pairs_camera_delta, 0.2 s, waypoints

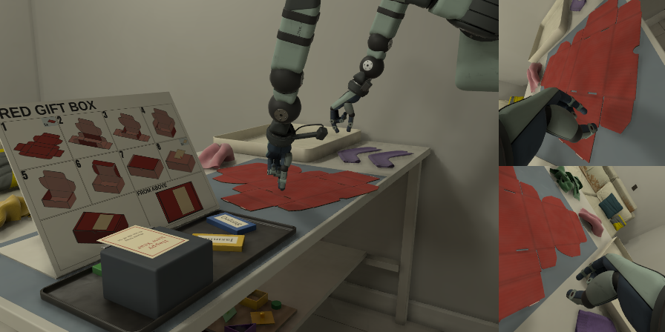R 286 -114 1387, 11 98 17, -90 3 43, 12, tips 12 22 105, 13 56 106, 5 37 63, -8 33 56. L 76 44 1069, -3 100 6, 7 6 -100, 12, tips 13 -22 104, 13 -56 105, 5 -37 62, -9 -33 55. Base. Camera 1123, 1 -97 -23

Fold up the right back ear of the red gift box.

R: position x=-9 y=-9 z=+12 rotation rx=+0.3 ry=+3.9 rz=+0.2 grip=+1 thumb thumb_x=+0 thumb_y=+0 thumb_z=+0 index index_x=+0 index_y=+0 index_z=+0 middle middle_x=+0 middle_y=+1 middle_z=+0 ring ring_x=+0 ring_y=+0 ring_z=+0 | L: position x=+1 y=+23 z=-41 rotation rx=-4.0 ry=-10.8 rz=-0.4 grip=+1 thumb thumb_x=+0 thumb_y=+0 thumb_z=+0 index index_x=+0 index_y=+0 index_z=+0 middle middle_x=+0 middle_y=+0 middle_z=+0 ring ring_x=+0 ring_y=+0 ring_z=-1 | base forward=+0 left=+0 turn_left=+0.0
